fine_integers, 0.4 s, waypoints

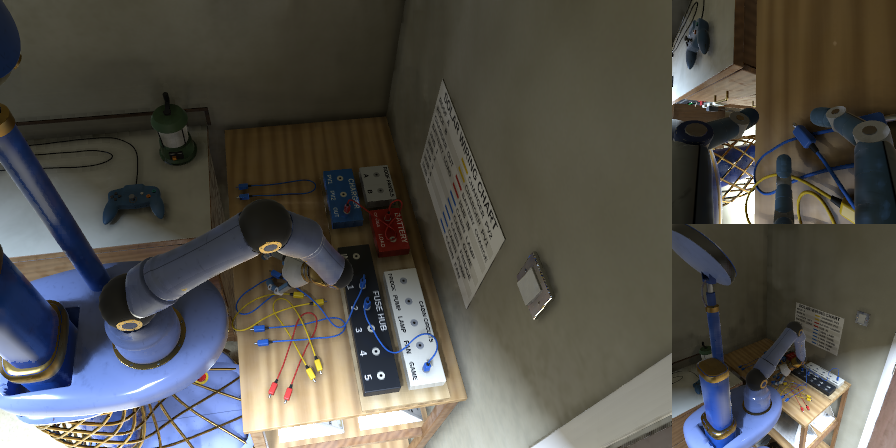R 352 192 826, -56 51 -66, 49 -43 -75, 62, tips 0 -38 147, 34 19 146, -35 20 146. Base. Camera 350 -536 2098, 12 55 -83, 99 -15 4
35207,19211,82634,-21201,-9519,4259,6177,0,-3775,14677,3371,1946,14647,-3467,1991,14623,0,0,0

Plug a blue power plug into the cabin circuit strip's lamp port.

34913,19560,81756,-22001,-9666,3897,2843,0,-2121,14681,2050,1172,14651,-1889,1072,14629,34,44,3
